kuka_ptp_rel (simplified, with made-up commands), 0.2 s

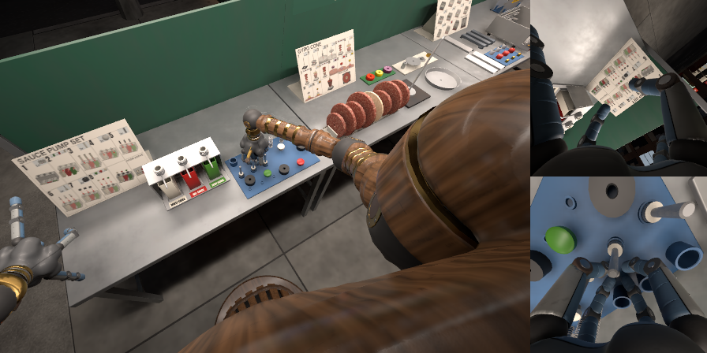R joints 48 47 -87 71 48 -79 24, 706 -309 826, 0 0 -100, 100 4 0, 22, tips 0 -21 178, 21 0 179, 0 21 179, -21 0 179. L joints 100 77 -125 133 10 -46 -23, 570 440 1082, 75 2 -66, -3 100 0, 57, tips 0 39 179, 146 0 158, 0 -38 179, -145 0 158. Torso joints 543. Base. Camera 94 -30 1772, 45 -25 -86, -48 -88 0

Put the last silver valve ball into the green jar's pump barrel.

R: GRIP(14.4)
R: SET_thumb({thumb_x 0.0, thumb_y 2.7, thumb_z -0.1})
R: SET_index({index_x -1.5, index_y 0.0, index_z 0.0})
R: SET_middle({middle_x 0.0, middle_y -3.0, middle_z -0.1})
R: SET_ring({ring_x 3.0, ring_y 0.0, ring_z -0.1})
L: GRIP(57.7)
